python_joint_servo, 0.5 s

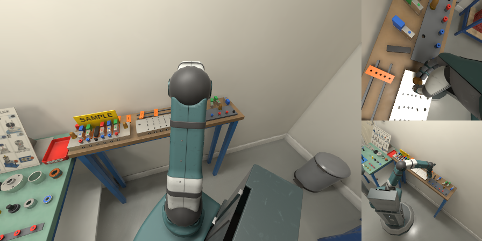R joints 58 21 98 61 93, 356 -406 59, 53 29 -80, -69 -39 -60, 22, tips 15 29 124, 24 64 125, 6 68 125. Torso joints 544. Base. Head -53 44. Camera -10 107 600, 43 -57 -69, -80 -60 0
arm.servo_j([1.006, 0.358, 1.715, 1.062, 1.624])
arm.gripper.move(0.022)
arm.move_thumb(0.015, 0.029, 0.124)
arm.move_index(0.024, 0.064, 0.125)
arm.move_middle(0.006, 0.068, 0.125)
torso.move(0.544)
base.move(0.000, 0.000, 0.000)
head.move(-0.924, 0.768)

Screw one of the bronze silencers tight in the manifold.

arm.servo_j([0.952, 0.304, 1.794, 1.040, 2.503])
arm.gripper.move(0.007)
arm.move_thumb(0.016, 0.044, 0.120)
arm.move_index(0.022, 0.056, 0.123)
arm.move_middle(0.006, 0.062, 0.123)
